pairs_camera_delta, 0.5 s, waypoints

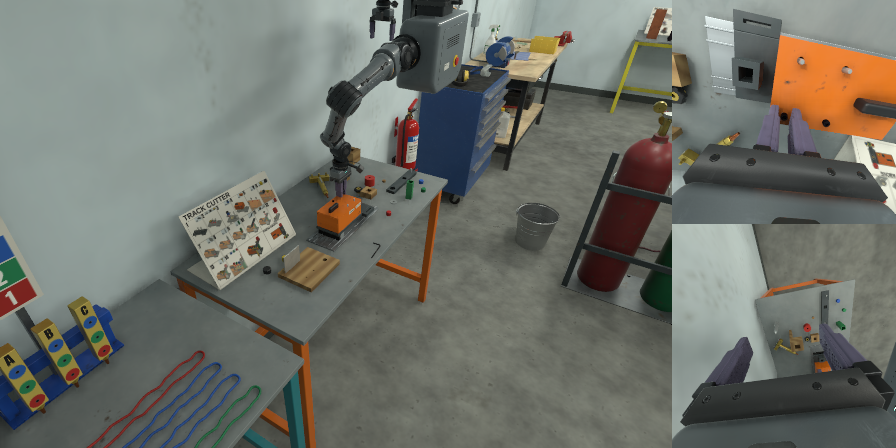R 221 -902 2064, 1 82 57, 84 31 -46, 94. L 22 -135 1855, 2 82 57, -55 49 -68, 17. Base. Camera 1079, -1 -82 -57

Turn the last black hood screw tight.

R: position x=+0 y=+0 z=+0 | L: position x=-1 y=+0 z=+0 rotation rx=-0.2 ry=-9.1 rz=-6.3 grip=-17 | base forward=+0 left=+0 turn_left=+0.0
